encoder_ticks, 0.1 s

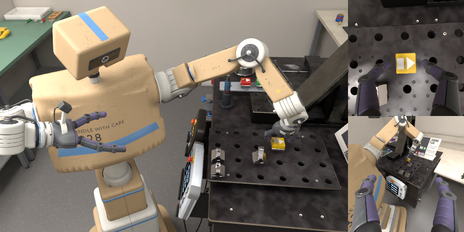R joints 107 42 -65 117 -37 33 -158, 289 -4 1324, -13 92 -37, 99 12 -6, 126, tips 0 -74 146, 0 74 147. L joints -39 134 -8 87 -64 31 -16, 230 636 999, -37 20 -91, 48 87 0, 67, tips 0 42 146, 0 -41 147. Torso joints 535. Base. Camera 905 -41 1827, -74 26 -62, 37 93 -5
3270,2529,1304,3374,1626,2427,249,126,0,-74,146,0,74,147,1608,3567,1962,3037,1318,2403,1864,67,0,42,146,0,-41,147,535,0,0,2048

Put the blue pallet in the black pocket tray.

3270,2529,1304,3374,1625,2427,249,126,0,-74,146,0,74,147,1661,3581,1934,3062,1308,2399,1815,67,0,42,146,0,-42,147,535,0,0,2048
